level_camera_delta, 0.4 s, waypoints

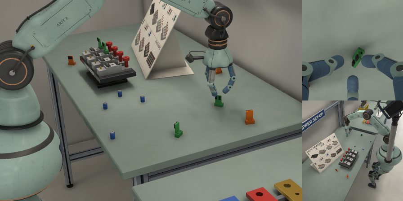R 181 658 1432, 0 100 0, 51 0 86, 31, tips 0 -23 146, 20 12 147, -20 12 147. Base. Camera 724, -3 43 90, 100 6 0

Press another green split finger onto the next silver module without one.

R500523500t500500500i500499500m500500500 B500500500
